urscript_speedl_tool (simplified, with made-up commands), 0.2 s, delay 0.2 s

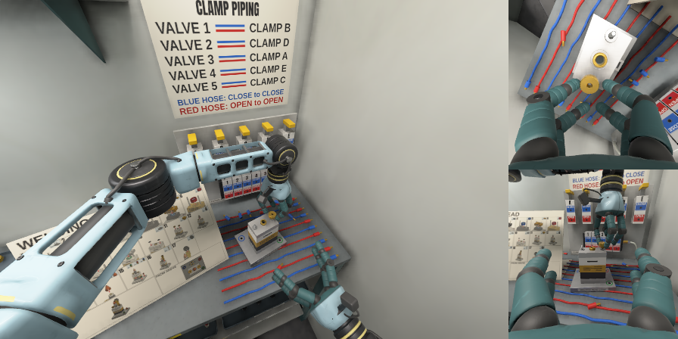R 112 460 204, -51 -7 86, 86 0 51, 112, tips 19 -66 131, 19 66 131, -19 66 131, -19 -66 131. L 64 464 374, -1 100 -4, -82 1 57, 29, tips 19 20 130, 19 -25 131, -19 -12 127, -19 12 128. Base. Camera 1471, 0 62 78, 100 0 0

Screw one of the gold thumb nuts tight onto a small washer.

right: speedl(in_tool([0.000, 0.000, 0.000, 0.00, 0.00, 0.00]), a=5)
right: rq_move(0)
right: set_thumb([0.000, 0.000, 0.000])
right: set_index([0.000, 0.000, 0.000])
right: set_middle([0.000, 0.000, 0.000])
right: set_ring([0.000, 0.000, 0.000])
left: speedl(in_tool([-0.003, -0.004, -0.001, -0.02, -0.03, 0.00]), a=5)
left: rq_move(191)
left: set_thumb([0.000, 0.007, 0.003])
left: set_index([0.000, 0.009, 0.004])
left: set_middle([0.000, -0.031, 0.010])
left: set_ring([0.000, 0.034, 0.010])
set_base([0.000, 0.000, 0.00])
